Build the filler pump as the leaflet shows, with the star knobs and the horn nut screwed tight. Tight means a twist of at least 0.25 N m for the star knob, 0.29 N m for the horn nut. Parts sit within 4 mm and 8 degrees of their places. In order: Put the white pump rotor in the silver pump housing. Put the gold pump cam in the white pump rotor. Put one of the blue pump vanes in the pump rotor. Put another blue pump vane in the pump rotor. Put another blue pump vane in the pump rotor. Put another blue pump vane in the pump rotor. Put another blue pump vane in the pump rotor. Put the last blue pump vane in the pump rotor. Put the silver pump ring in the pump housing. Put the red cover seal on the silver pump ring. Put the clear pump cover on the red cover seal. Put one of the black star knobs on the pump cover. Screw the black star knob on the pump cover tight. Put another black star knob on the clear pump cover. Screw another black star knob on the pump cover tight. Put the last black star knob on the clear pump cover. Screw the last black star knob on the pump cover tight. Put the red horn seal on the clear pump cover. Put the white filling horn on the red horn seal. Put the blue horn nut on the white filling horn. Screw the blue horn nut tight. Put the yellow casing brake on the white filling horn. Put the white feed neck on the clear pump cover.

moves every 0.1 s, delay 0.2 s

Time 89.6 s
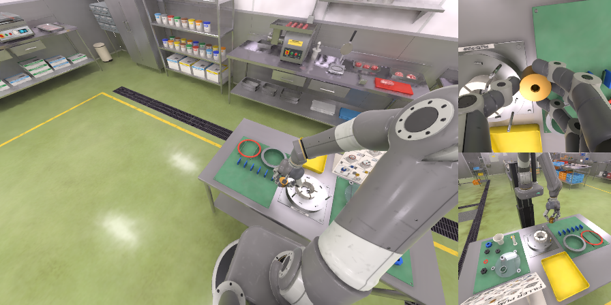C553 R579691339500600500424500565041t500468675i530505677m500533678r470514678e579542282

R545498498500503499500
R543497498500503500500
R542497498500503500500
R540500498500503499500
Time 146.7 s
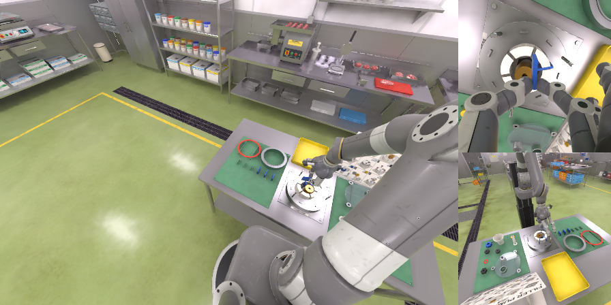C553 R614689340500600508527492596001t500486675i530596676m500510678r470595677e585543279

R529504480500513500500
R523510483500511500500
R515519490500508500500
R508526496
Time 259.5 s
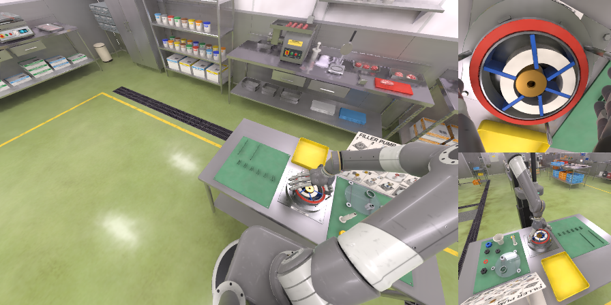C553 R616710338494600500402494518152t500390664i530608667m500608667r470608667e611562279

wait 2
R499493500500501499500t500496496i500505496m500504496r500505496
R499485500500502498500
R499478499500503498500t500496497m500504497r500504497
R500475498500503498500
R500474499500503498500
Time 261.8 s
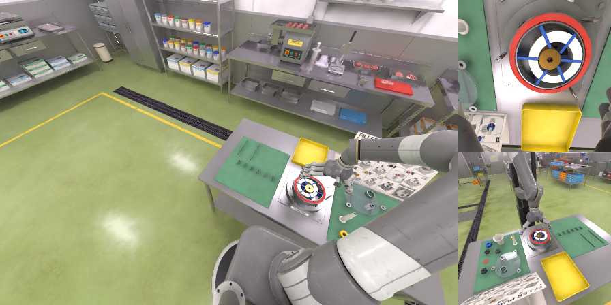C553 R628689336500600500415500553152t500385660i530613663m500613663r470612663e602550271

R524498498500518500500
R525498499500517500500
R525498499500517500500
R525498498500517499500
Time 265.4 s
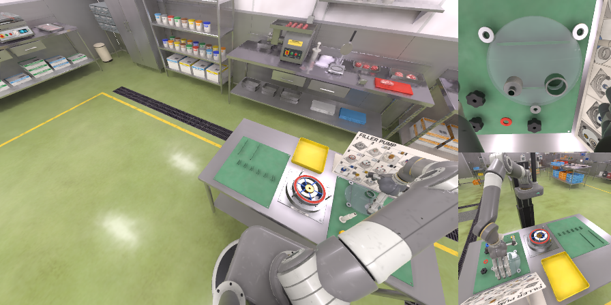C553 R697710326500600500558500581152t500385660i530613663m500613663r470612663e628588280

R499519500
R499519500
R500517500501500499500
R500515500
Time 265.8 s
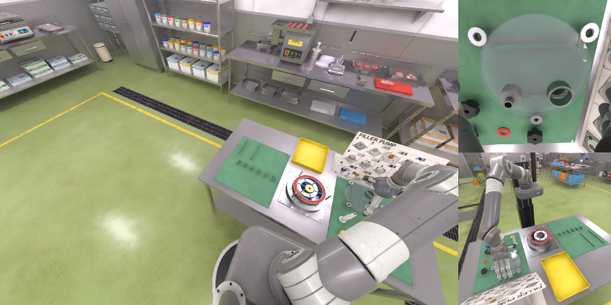C553 R697719326500600501558499581152t500385660i530613663m500613663r470612663e629594281

R499512500
R499508500
R500504500
hold
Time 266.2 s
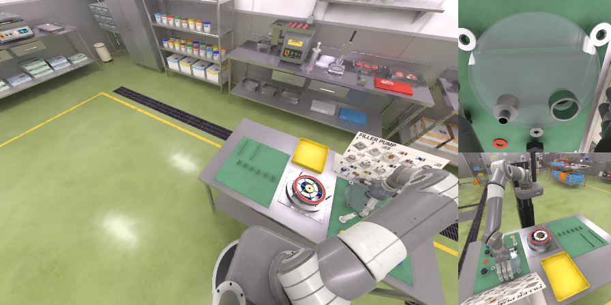C553 R696725326501600501558498581152t500385660i530613663m500613663r470612663e630597281

hold
R499500500
Rt500505504i500495504m500496503r500495504
Rm500495503
Rt500505504m500496503r500495504
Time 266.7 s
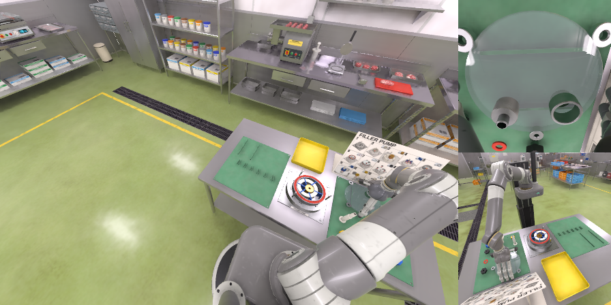C553 R696726326501600501558498581152t500385660i530612663m500613663r470612663e630597281

Rt500505504i500494504m500495504r500495504
Rt500505504i500494504m500496504r500495504
Rt500505504i500495504m500495504r500494504
Rt500505504i500496503m500494504r500494504
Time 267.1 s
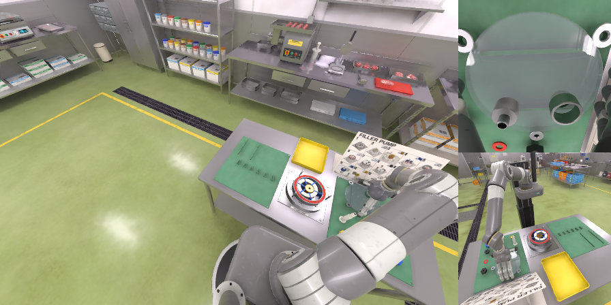C553 R696726326501600501558498581152t500391665i530606668m500607668r470606669e630597281

Rt500506504i500496503m500493504r500494504
Rt500501500i500495503m500498500r500495503
Ri500495503m500499500r500499500
Rt500506504i500498501m500496502r500497502
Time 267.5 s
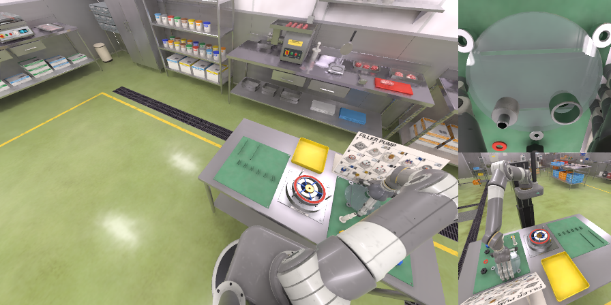C553 R696726326501600501558498581152t500395668i530600672m500603670r470600673e630597281

Rt500517509i500495503m500491505r500492504
Rt500526512i500490504m500486507r500487506
Rt500529512i500487505m500484507r500485506
Ri500486505r500485506
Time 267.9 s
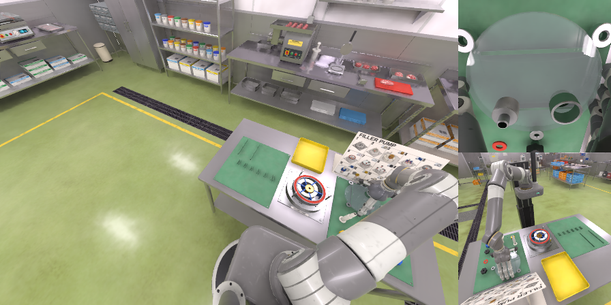C553 R696725326501600501558498581152t500397669i530599673m500603671r470598674e630597281

Ri500487505m500484507r500485506
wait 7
R501499500e503500495
R501495500
R501491500
R500487500
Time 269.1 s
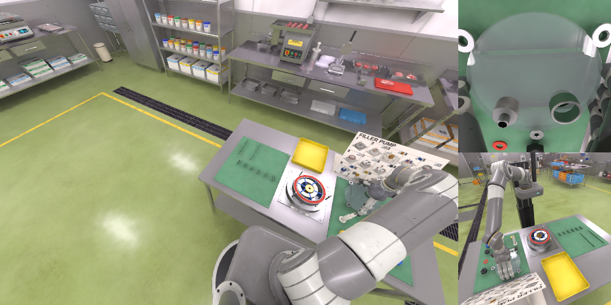C553 R696726326501600501558498581152t500397669i530598673m500602671r470598674e631597280

R499486501
R500485501
R500487501
R499490500m500483507
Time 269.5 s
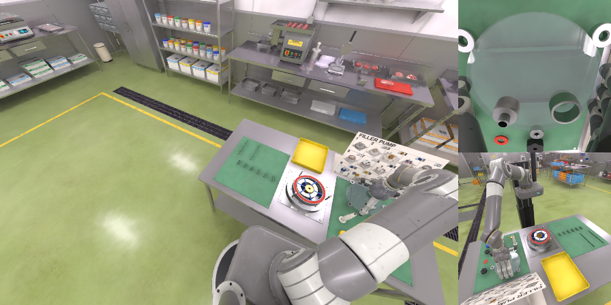C553 R696721326501600501558498581152t500397669i530599673m500602671r470598674e630594279

hold
hold
hold
hold
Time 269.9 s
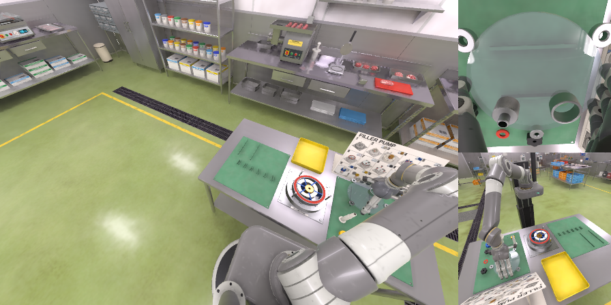C553 R696718326501600501558498581152t500397669i530598673m500602671r470598674e629592279

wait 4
R499497499
hold
R500498500
hold
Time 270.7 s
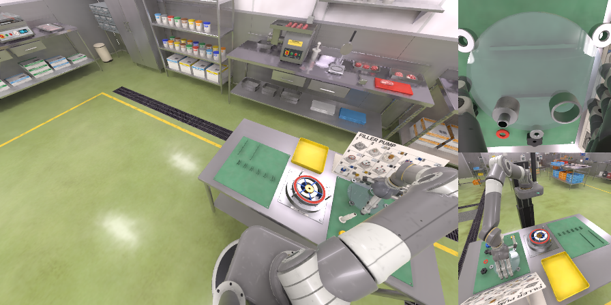C553 R696718326501600501558498581152t500397669i530598673m500602671r470598674e629592279

R500494500
R499486499
R499480499
R500479499
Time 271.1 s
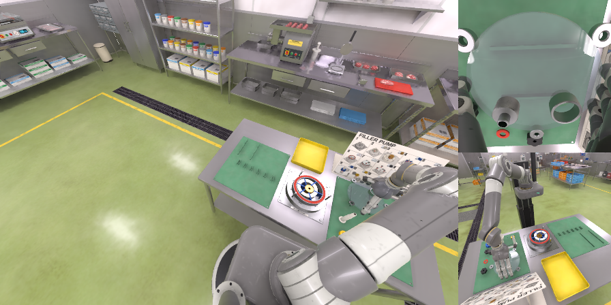C553 R696717326501600501558498581152t500397669i530598673m500602671r470598674e629590279

R501475500
R500469500
R499463500t500527511i500488505m500482508
R497463500
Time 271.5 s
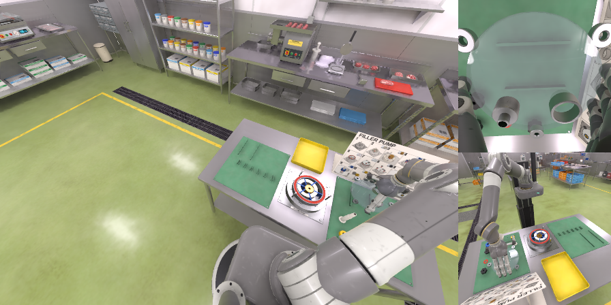C553 R696707326501600502558498581152t500397669i530598673m500602671r470598674e626584277

R491470502
R482480503
R473488503
R467493503
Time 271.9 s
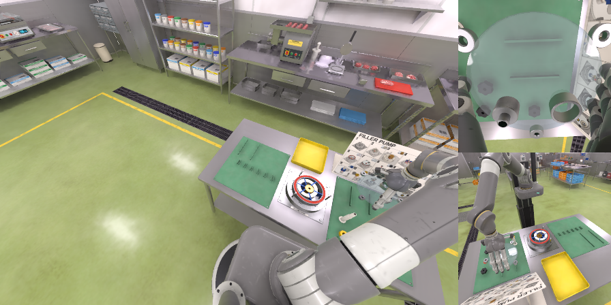C553 R694694326501600502558498581152t500397669i530598673m500602671r470598674e622574276

R463496503
R462497504
R461498505
R462498505
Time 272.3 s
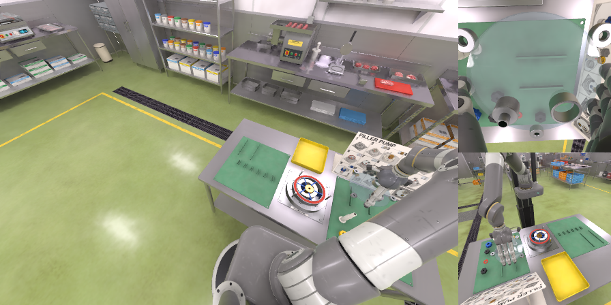C553 R679692328502600502558498581152t500397669i530598673m500602671r470598674e614564276

R463498505
R464498504
R464498504
R465498505499500500500
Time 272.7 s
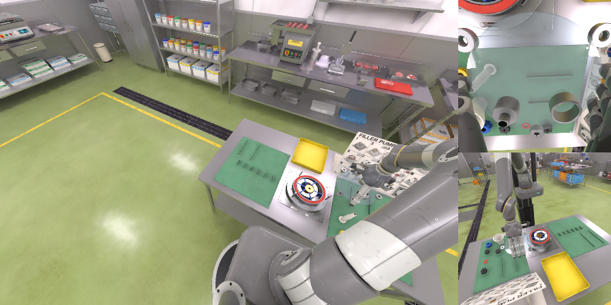C553 R662692330502600502558498581152t500397669i530598673m500602671r470598674e607557278

R464497506
R463497506
R464497505
R464498504
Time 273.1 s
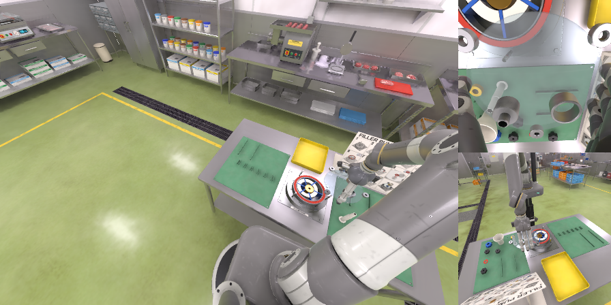C553 R647691333502600501558498581152t500397669i530598673m500602671r470598674e599552280

R463498504
R463498504
R464499503
R467501504e487496502
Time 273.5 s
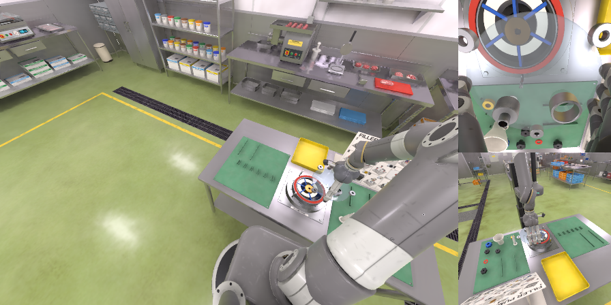C553 R631691335502600501558498581152t500397669i530598673m500602671r470598674e591547281

R473508503
R482517502
R490520501
R497515501
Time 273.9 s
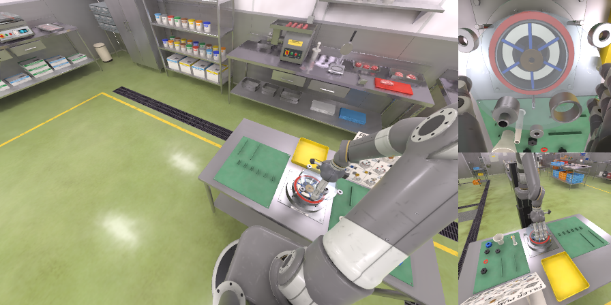C553 R618693337502600501558498581152t500397669i530598673m500602671r470598674e587547284

R500507501
R500504499
R500502499
hold
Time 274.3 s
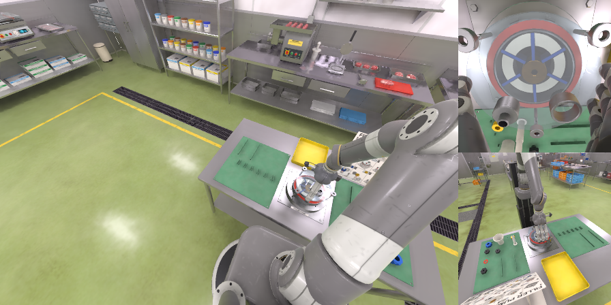C553 R616700337502600501558499581152t500397669i530598673m500602671r470598674e589550287

hold
hold
hold
R500499500
R500500500
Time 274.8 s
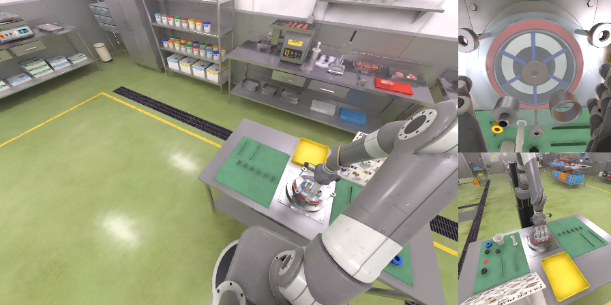C553 R616701337502600501558498581152t500397669i530598673m500602671r470598674e589550287

R500501500
R500501500t500526511m500481508r500486505
hold
R500501499
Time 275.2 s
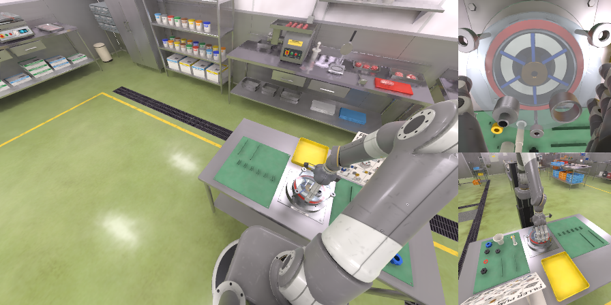C553 R616701337502600501558498581152t500397669i530598673m500602671r470598674e589550288

R499502499
R499502499
R500501500
R500501501
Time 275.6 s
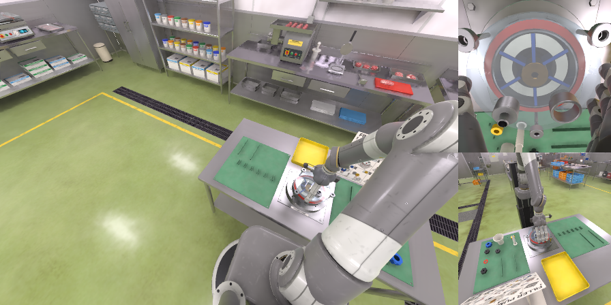C553 R616703337502600501558499581152t500396669i530598673m500602671r470598674e590551288

R500501501
R500501500
hold
R500499500
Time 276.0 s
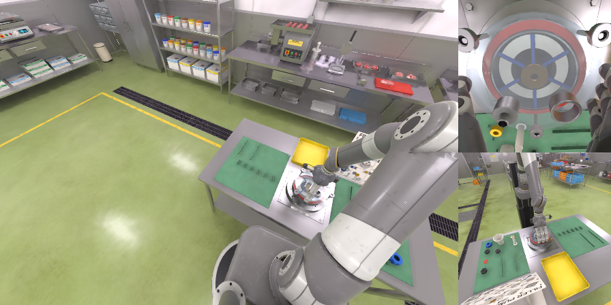C553 R616704337502600501558499581152t500396669i530598673m500602671r470598674e590552289

R500499500
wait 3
R500499499
R500500499
R500502499
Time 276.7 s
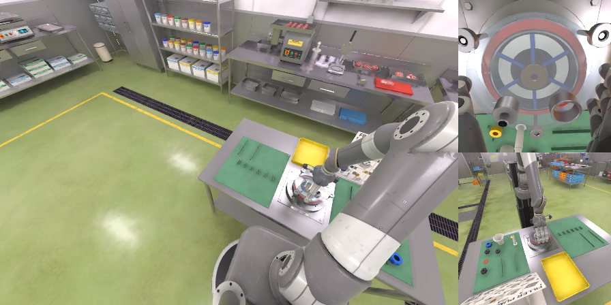C553 R616704337502600501558498581152t500396669i530598673m500602671r470598674e590552289

R499503500
R499503500
R500503500
R500504500
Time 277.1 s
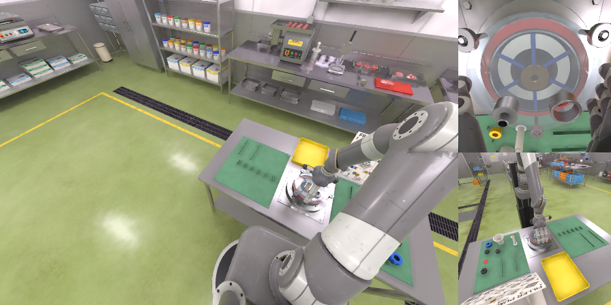C553 R616706337502600501558499581152t500396669i530598673m500602671r470598674e591553290

R500504500
R500503500
R500502499
R499501499
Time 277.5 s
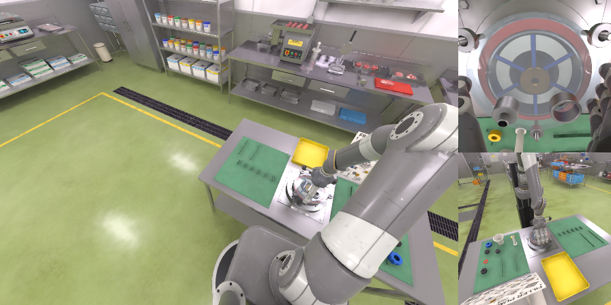C553 R616708337502600501558499581152t500396669i530598673m500602671r470598674e592555291

R499501500
R500500500
hold
hold
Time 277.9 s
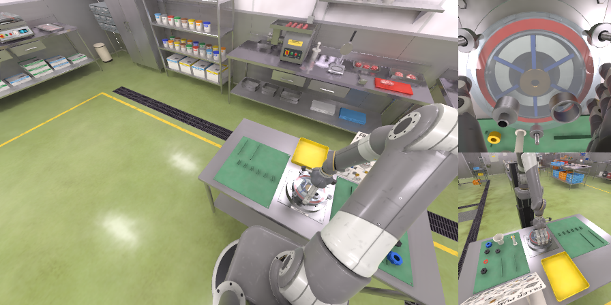C553 R616709337502600501558498581152t500396669i530598673m500602671r470598674e592555292

hold
R501501500
R501502500
hold
R500503500
hold
R500504499
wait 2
R500503500t500513506i500495502m500490504r500493503
R500502500t500499500i500500501m500500501r500500501
Rt500499499i500502499m500502499r500502499
Rt500498498i500503498m500503498r500502498
Rt500497498i500503497m500503497r500503497
Rt500493494i500508493m500507494r500509493
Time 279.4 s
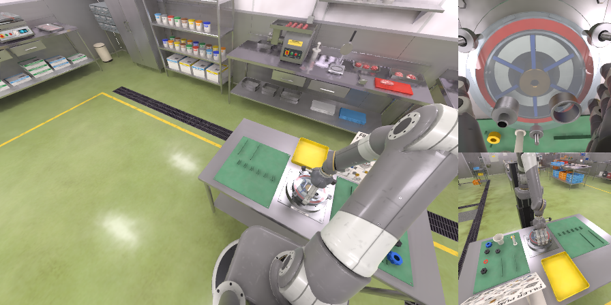C553 R616710337502600501558498581152t500394667i530601672m500604670r470600673e592555292

Rt500490491i500512491m500509493r500513490
Rt500493494r500511493
hold
hold
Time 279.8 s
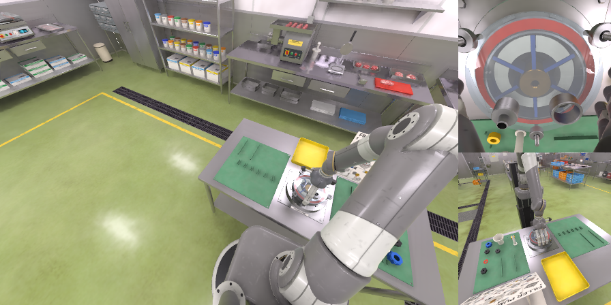C553 R616710337502600501558498581152t500386661i530611664m500613663r470611664e592555292

R500492500i500502499
R500484500
R500478500
R500473500
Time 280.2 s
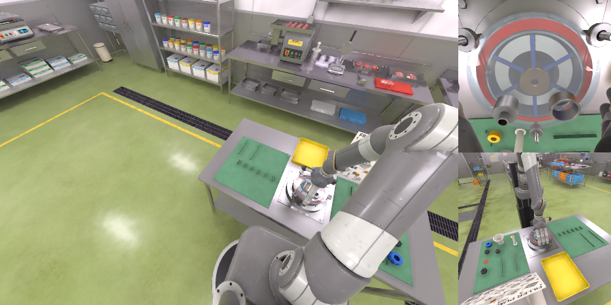C553 R616706337502600501558498581152t500384660i530613663m500614663r470614663e591553291

R500469500499500500500
R501466500
R501467499
R500470499
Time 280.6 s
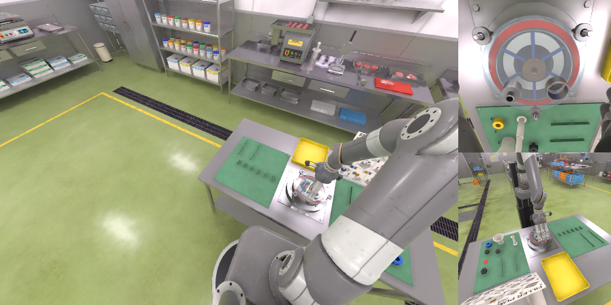C553 R616693337502600501558498581152t500384660i530614663m500614663r470614663e586546284

R499476500
R499483500
R500491500
hold
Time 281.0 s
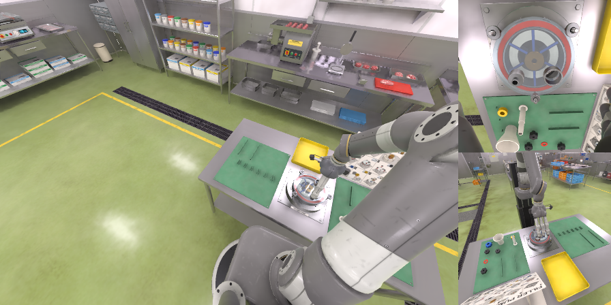C553 R616682337502600500558498581152t500384660i530614663m500614663r470614663e582541278

hold
hold
hold
B500500499
B500500492
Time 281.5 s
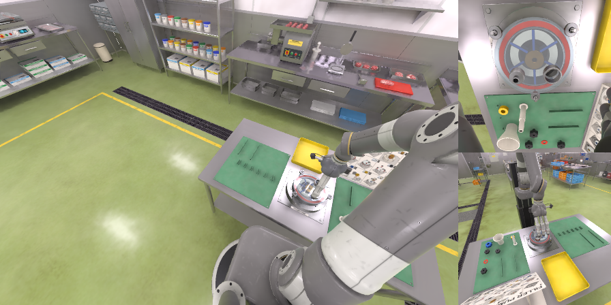C553 R616682337502600500558499581152t500384660i530614663m500614663r470614663e582541278

B501500479
R501500499 B503500465
B504500453
B504500442
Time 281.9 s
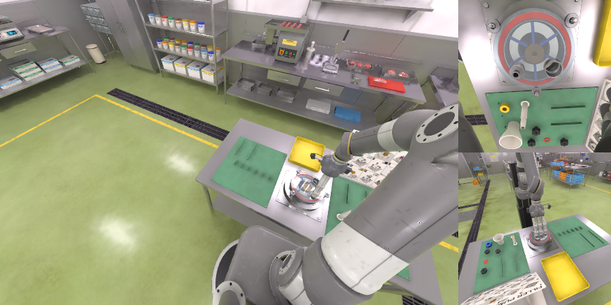C553 R616681337502600500558499581152t500384660i530614663m500614663r470614663e582541278

R501500499 B504500434
B504500429
B504500427
B505500429
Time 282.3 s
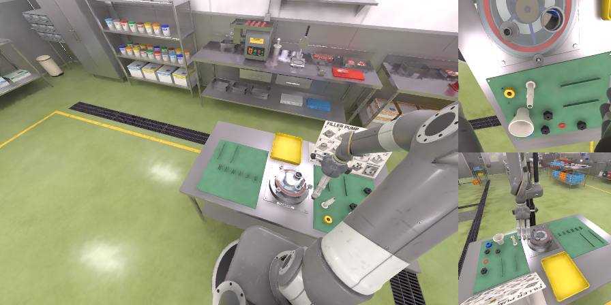C553 R617682336502600500558499581152t500384660i530614663m500614663r470614663e580541279

B505500434
B504500441
B503500451
R499499500 B502500464
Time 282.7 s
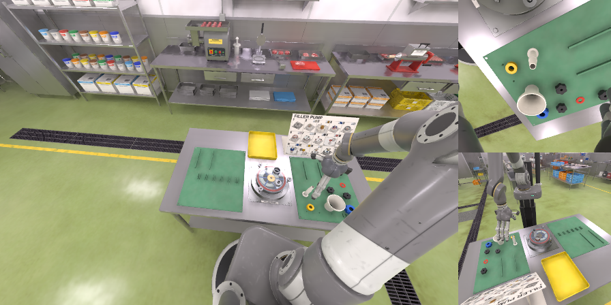C553 R616682336502600500558499581152t500384660i530614663m500614663r470614663e582541278

B501500478
R499500501 B501500491
R498500501
hold
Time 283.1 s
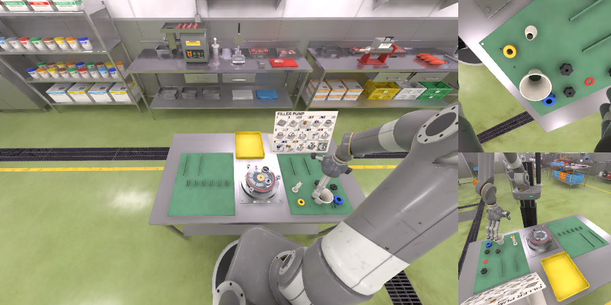C553 R616682337502600500558499581152t500384660i530614663m500614663r470614663e582541278

hold
Rt500502502i500499501m500499501
R502500501500497500500t500511508i500490507m500490507r500492505
R504500503500493500500t500514511i500488509m500488509r500489508
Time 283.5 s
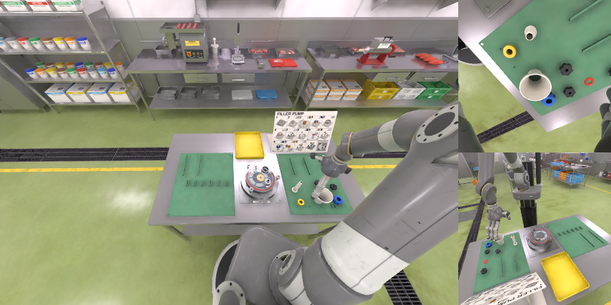C553 R616682337502600500558499581152t500385660i530614663m500614663r470614663e581541278

R506501505500490500500t500513510i500489508m500489508r500490507
R508502506500488500500t500513508i500487508m500487508r500487508
R508501507500486500500t500516507i500487508m500487508r500487508
R509501507500485500500t500514505i500488506m500488506r500488507
